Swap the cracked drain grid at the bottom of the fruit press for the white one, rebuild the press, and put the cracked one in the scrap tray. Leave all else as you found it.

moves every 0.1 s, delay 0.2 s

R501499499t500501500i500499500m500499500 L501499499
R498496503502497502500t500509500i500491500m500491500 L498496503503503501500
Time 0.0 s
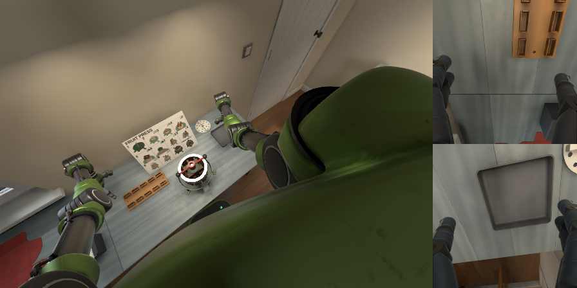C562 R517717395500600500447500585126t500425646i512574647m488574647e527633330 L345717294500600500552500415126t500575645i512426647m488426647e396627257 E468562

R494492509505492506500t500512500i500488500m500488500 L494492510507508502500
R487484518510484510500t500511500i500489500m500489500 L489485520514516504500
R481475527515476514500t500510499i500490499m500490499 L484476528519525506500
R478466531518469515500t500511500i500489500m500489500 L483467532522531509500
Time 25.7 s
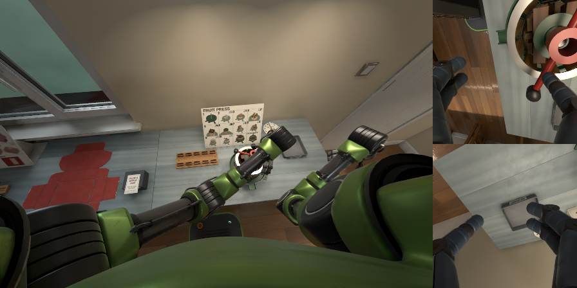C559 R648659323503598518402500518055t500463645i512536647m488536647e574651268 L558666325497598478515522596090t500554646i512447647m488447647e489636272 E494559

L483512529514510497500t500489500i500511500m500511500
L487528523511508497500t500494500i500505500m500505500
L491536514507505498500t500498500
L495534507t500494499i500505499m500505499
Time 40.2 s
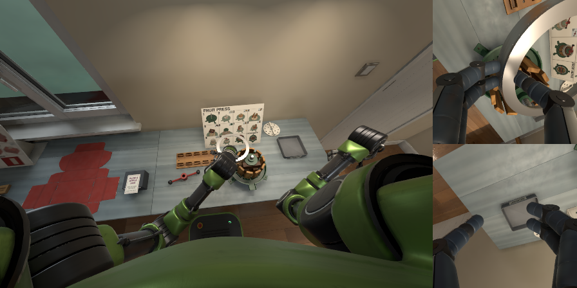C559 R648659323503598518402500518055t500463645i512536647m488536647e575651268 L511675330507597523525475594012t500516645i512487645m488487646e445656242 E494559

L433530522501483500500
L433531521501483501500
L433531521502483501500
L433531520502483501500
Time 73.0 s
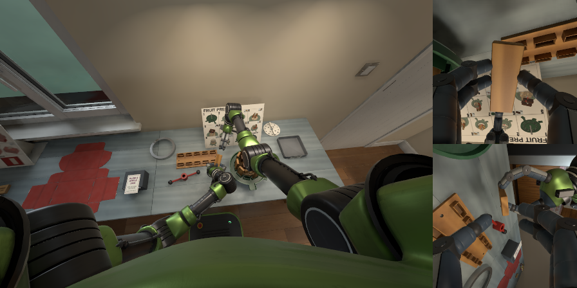C559 R508695358472553420495416446034t500474645i512525646m488525646e540632310 L500708335509579561404490527030t500524645i512477646m488477646e447656242 E494559

hold
hold
hold
hold
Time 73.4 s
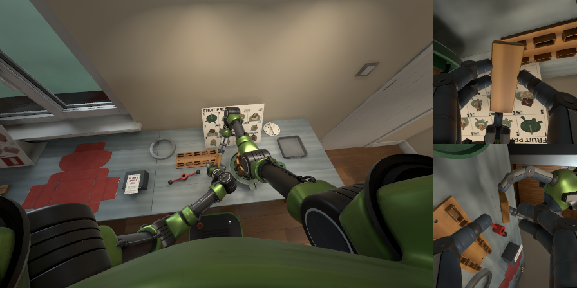C559 R508697355472553420495416446034t500474645i512525646m488525646e541635307 L500708335509579561404490527030t500524645i512477646m488477646e447656242 E494559

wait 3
R501499499
hold
hold
R498501495t500505500i500495500m500495500
R496504491501499500500
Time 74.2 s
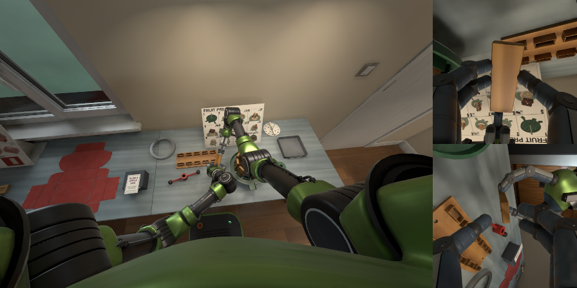C559 R508696355472553420495416446034t500474645i512525646m488525646e541635307 L500708335509579561404490527030t500524645i512477646m488477646e447656241 E494559

R494506487t500504500
R494507486t500506498i500496499m500496499
R495508485t500501500i500500501m500500501
R496507487t500499500i500500501m500499500
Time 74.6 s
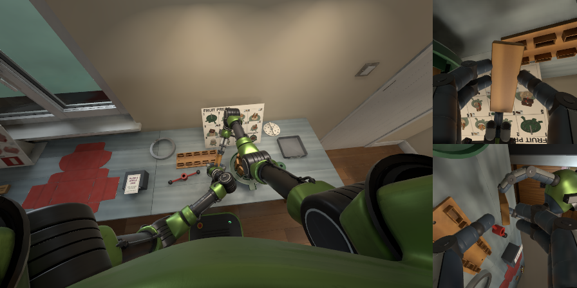C559 R507698353472554420495416445025t500479645i512520646m488521646e540637304 L500708335509579561404490527030t500524645i512477646m488477646e447656241 E494559

R497505490t500498501i500501500
hold
hold
hold
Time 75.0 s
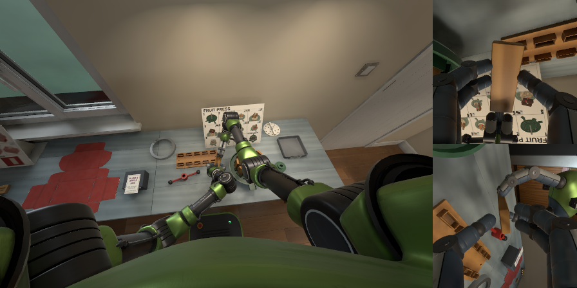C559 R505700349473554420495416445024t500479645i512520647m488520646e540639302 L500708335509579561404490527030t500524645i512477646m488477646e447656242 E494559

hold
Rt500505500i500496500m500496500
hold
Rt500505500m500496500
Rt500505500i500496500m500495500
Rt500505500i500496500
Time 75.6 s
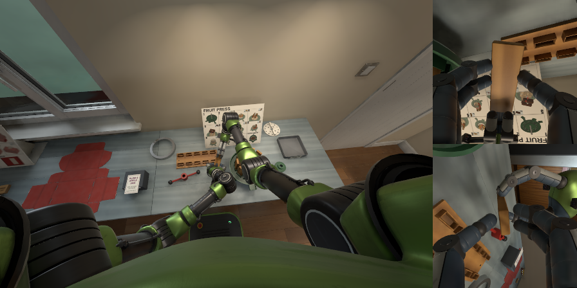C559 R505700349472554420495416445017t500483645i512517646m488517646e540639301 L500708335509579561404490527030t500524645i512477646m488477646e447656242 E494559

Rt500505500i500496500m500496500
Rt500500499i500496500m500495500
Rt500499500i500499500m500500499
Rt500509496i500495498m500495497
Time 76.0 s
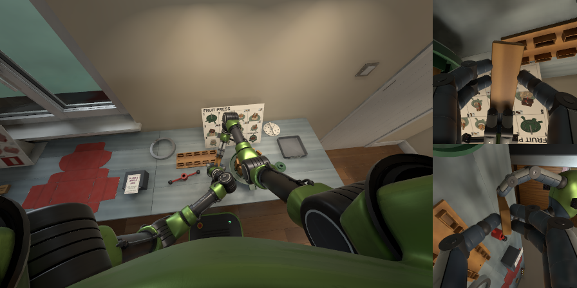C559 R505700349472554420495416445010t500487646i512514646m488513647e540639301 L500708335509579561404490527030t500524645i512477646m488477646e447656242 E494559

Rt500518492i500491496m500490495
Rt500523489i500485494m500485494
Rt500520490i500485493
hold
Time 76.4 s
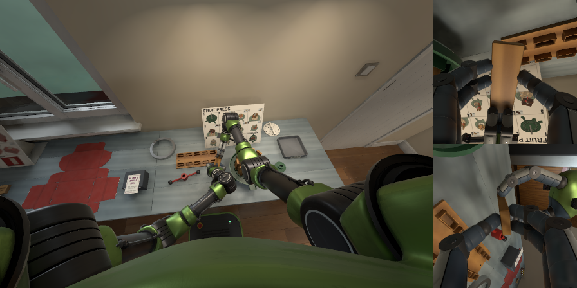C559 R505700349472554420495416445007t500488645i512513646m488512646e540639301 L500708335509579561404490527030t500524645i512477646m488477646e447656242 E494559

Rm500484494
hold
Lt500492498i500507498m500507498
Lt500500499i500501500m500501500
L500499499t500501500i500498500m500498500
Lt500502500i500497500m500497500
Lt500503500i500496500m500496500
Lt500508500i500492500m500492500
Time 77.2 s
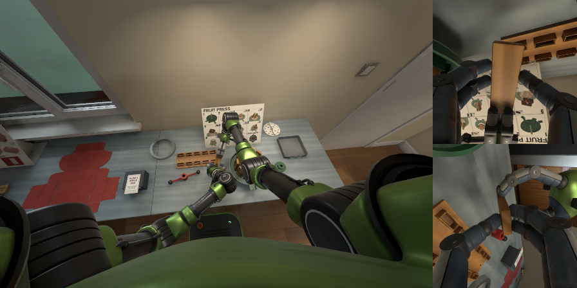C559 R505700349472554420495416445007t500489644i512512646m488512646e540639301 L500708335509579561404490527034t500526645i512475647m488475646e447656242 E494559

L500498498t500511500i500490500m500490500
L500496497
L499492494
L498486489
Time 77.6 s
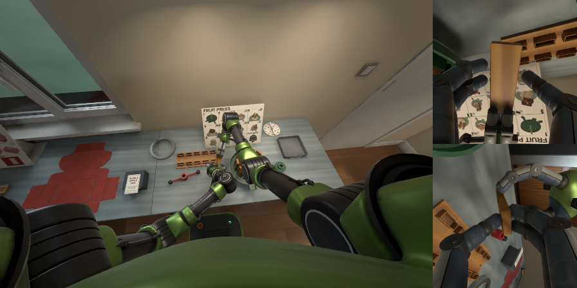C559 R505700349472554420495416445006t500489644i512512646m488512646e540639301 L500708335509579561404490527050t500535645i512467647m488467646e447656241 E494559

L497480483
L496475479i500499500
L496472477
L496472477
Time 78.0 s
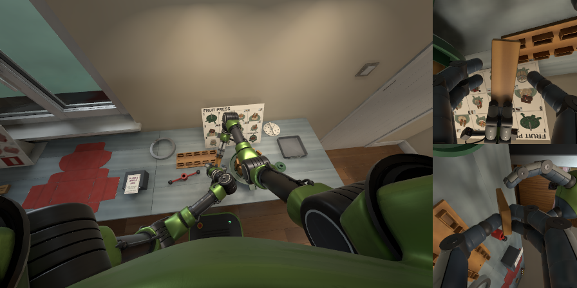C559 R505700349472554420495416445006t500489644i512512646m488512646e540639301 L500704332509579561404490526057t500538645i512464647m488464646e444656239 E494559

L497477481
L498485488
hold
hold
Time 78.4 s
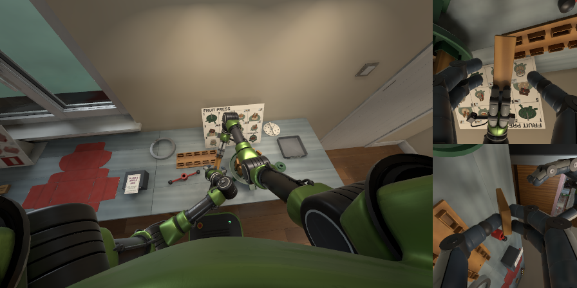C559 R505700349472554420495416445006t500489644i512512646m488512646e540639302 L499696326509579561404490527057t500538645i512463647m488464646e440656237 E494559

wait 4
L501499499
Rt500518491m500484492
hold
hold
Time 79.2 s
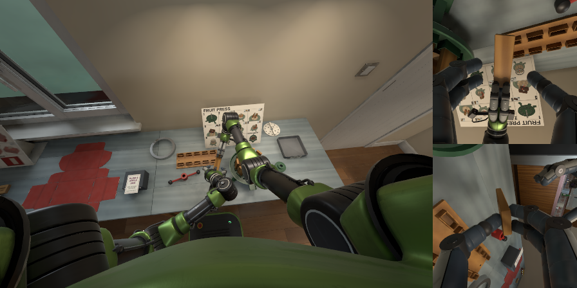C559 R505700349472554420495416445006t500489644i512512646m488512646e540639301 L499695325509579561404490527057t500538645i512463647m488464646e440656237 E494559

hold
L487495502499500500500
L473490505497500501500
L454485509494500501500
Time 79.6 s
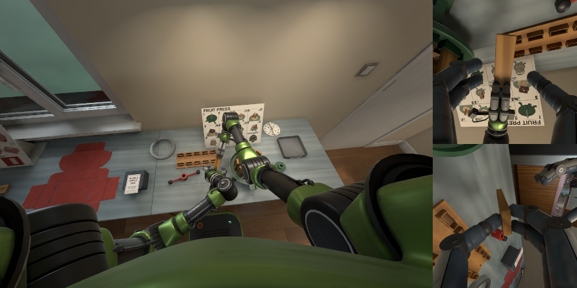C559 R505700349472554420495416445006t500489644i512512646m488512646e540639301 L499694325509579561404490527057t500538645i512463647m488464646e440656237 E494559

L442481510493499501500
L434478511492499501500
L432477511492499501500
L431476511492499501500
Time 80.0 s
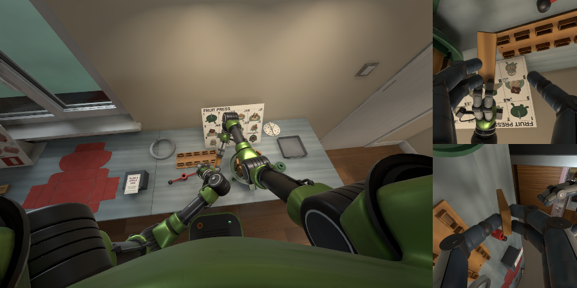C559 R505700349472554420495416445006t500489644i512512646m488512646e540639301 L485690328508582556404491527057t500538645i512463647m488464646e436655231 E494559

L431476510492499501500
L430476511492499502500
L430476511492499502500
L429475511491499502500
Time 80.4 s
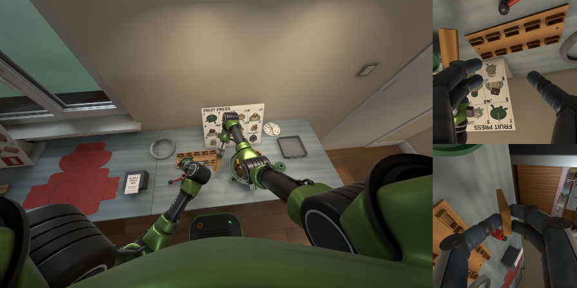C559 R505700349472554420495416445006t500489644i512512646m488512646e540639302 L464683332507587548404493527057t500538645i512463647m488464646e437655226 E494559

L429475511491499501500
L428475511491499501500
L429476512492499501500
L429476513492499501500
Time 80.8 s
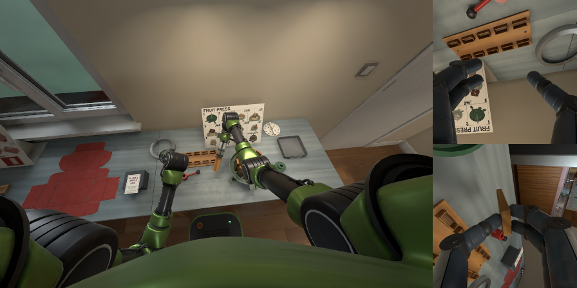C559 R505700349472554420495416445006t500489644i512512646m488512646e540639302 L442676335506592539404495527057t500538645i512463647m488464646e442655230 E494559

L430476513491499501500
L430476514491499501500
L430476514491499501500
L429477513491498501500
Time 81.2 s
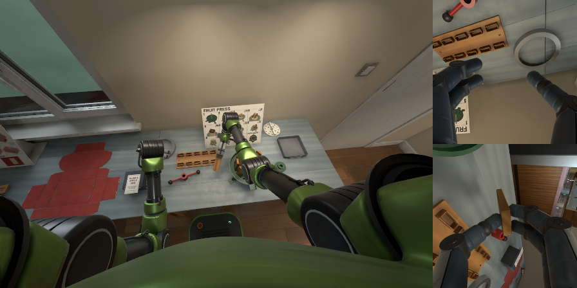C559 R505700349472554420495416445006t500489644i512512646m488512646e540639301 L420669339506595530404497527057t500538645i512463647m488464646e443656243 E494559

L430478512491498501500
Rt500518492i500484493m500484493 L439480510492498501500
L451483508494499501500
L469489504
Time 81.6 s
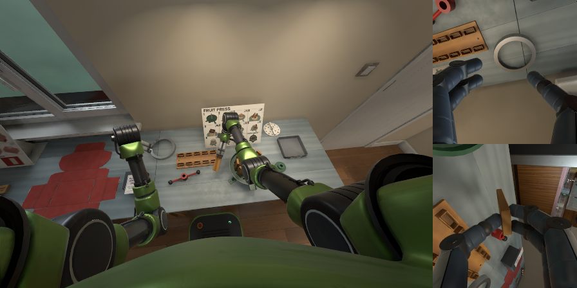C559 R505700349472554420495416445006t500489644i512512646m488512646e541639301 L399662344505598521403500526057t500538645i512463647m488464646e436653260 E494559

hold
L494497500
hold
hold
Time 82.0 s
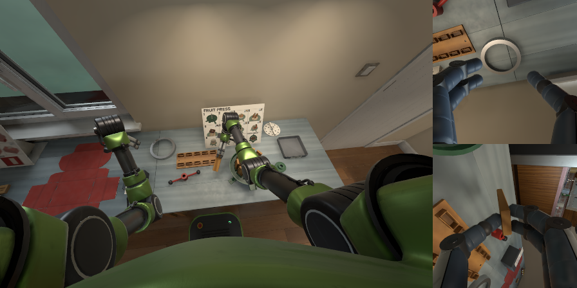C559 R506700349473554420495416445007t500489645i512512646m488512646e541639301 L389659345505598517403500525057t500538645i512463647m488464646e432651265 E494559

L501499499
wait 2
L502499499
hold
L502499499
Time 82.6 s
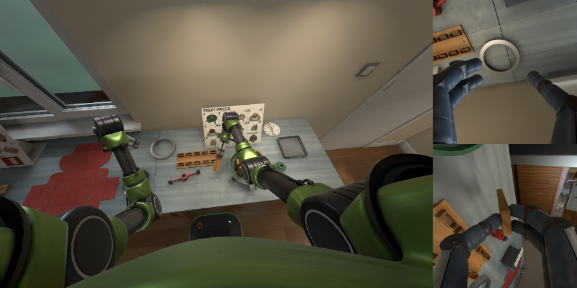C559 R506700349473554420495416445007t500489645i512512646m488512646e541639301 L388659346504598517403500525057t500538645i512463647m488464646e432651265 E494559

hold
hold
R499498500504499498500 Lt500496500i500504500m500504500
R497495501508498497500 Lt500488500i500512500m500512500
R494493501514496495500 Li500512500
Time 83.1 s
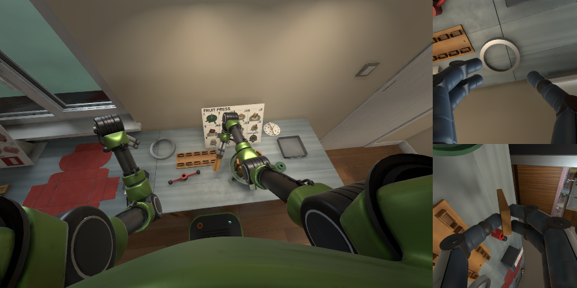C559 R505700349473554421495417445007t500489645i512512646m488512646e541639301 L388659346504598517403500525056t500537645i512464647m488464646e432651265 E494559

R492491501518494494500 Lt500488500i500512500m500512500
R491490501520493493500 Lt500498500i500501500m500501500
R491489501521492493500 Lt500495499i500504499m500504499
R491489501522492494500 Lt500497500i500504500m500503500
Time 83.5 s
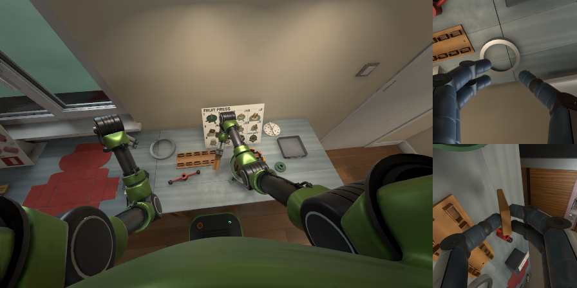C559 R503698350480568430494428431007t500489645i512512646m488512646e539643294 L388659346504598517403500525031t500525645i512476647m488477646e432651265 E494559

R492489502522492495500 Lt500496500m500504500
R492490502522492496500 Lt500496501i500504501m500504501
R492491501522492496500 Lt500499500i500501500m500501500
R492492501523492496500 Lt500492498i500507498m500506499
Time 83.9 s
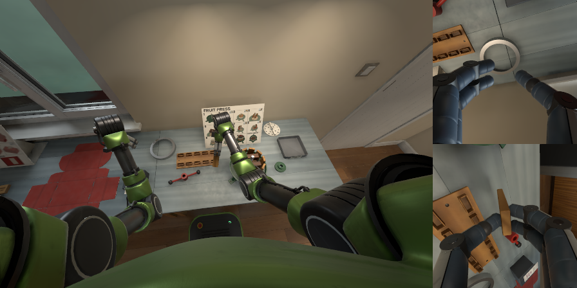C559 R501696351491584447496446416007t500489645i512512646m488512646e538647286 L388659346504598517403500525025t500521645i512480647m488479646e432651265 E494559

R492493501523492497500 Lt500499500i500502500m500502500
R492495501523491497500 Lt500495499i500505499m500504499
R492498501522491498500 Lt500502501i500499501m500499501
R493503501520492499500
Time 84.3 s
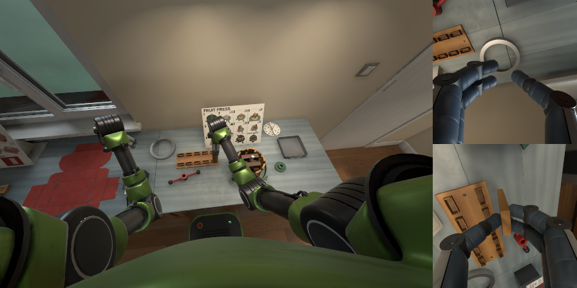C559 R498694353498595468502468405007t500489645i512512646m488512646e539650278 L388659346504598517403500525017t500517645i512483646m488483646e432651265 E494559

R495509501517493499500
R497518500
R498524500506497500500
R499521500
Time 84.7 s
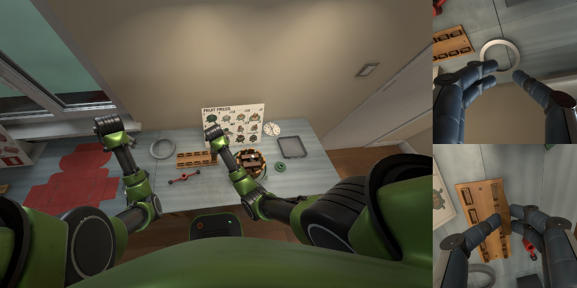C559 R496696354502599487510487401007t500489645i512512646m488512646e541653270 L388659346504598517403500525019t500518645i512483647m488482647e432651266 E494559

hold
hold
hold
hold
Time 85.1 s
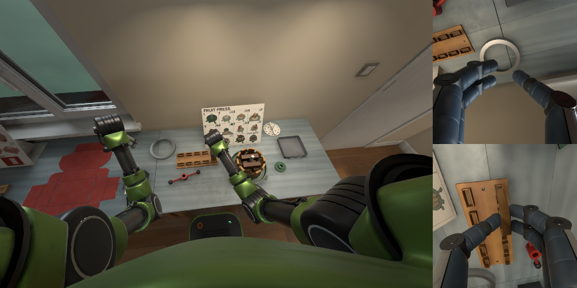C559 R496702354502599489511489401007t500489645i512512646m488512646e541653269 L388659346504598517403500525019t500519645i512483647m488482647e432651265 E494559

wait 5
R502500500501500500500
R503502500
R503503499
R502505499501501500500
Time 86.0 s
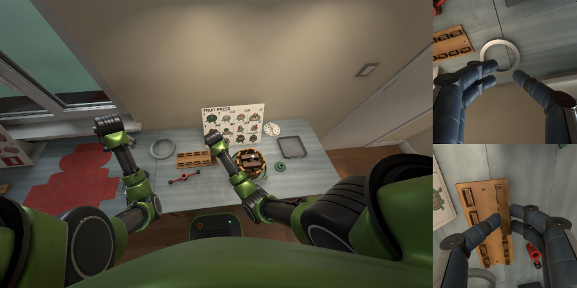C559 R496702354502599489511489401007t500489645i512512646m488512646e542653269 L388659346504598517403500525019t500519645i512483647m488482647e432651265 E494559

R502506498
R501507498
R501507499
R501507499
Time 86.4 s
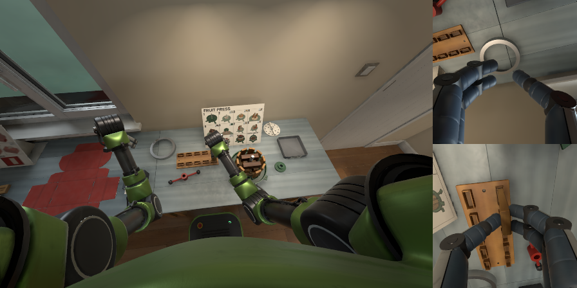C559 R496704354502599490510490401007t500489645i512512646m488512646e542653268 L388659346504598517403500525019t500519645i512483647m488482647e432651265 E494559

R501506499
R501506499
R501506499
R501507499
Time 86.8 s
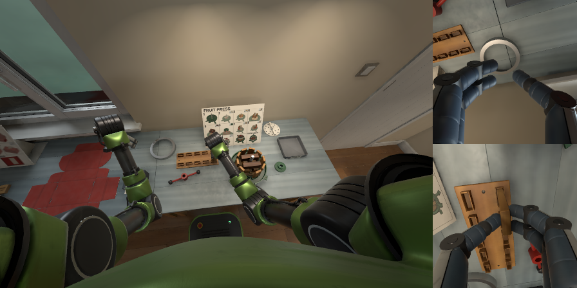C559 R497706354502599490510490401007t500489645i512512646m488512646e542653268 L388659346504598517403500525019t500519645i512483647m488482647e432651265 E494559

hold
R501503499
R500501499
Ri500483492
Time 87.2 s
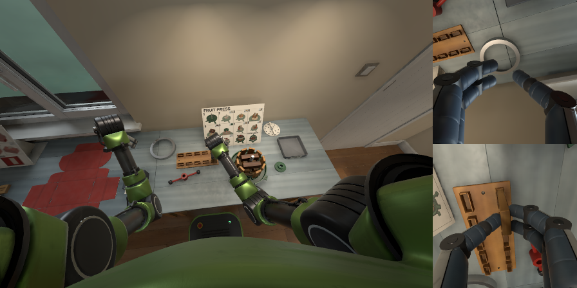C559 R497708354502600490510490401007t500489645i512512646m488512646e542653268 L388659346504598517403500525019t500519645i512483647m488482647e432651265 E494559

hold
hold
Rt500513494i500487494m500488495
R501498499t500505498i500496498m500496498
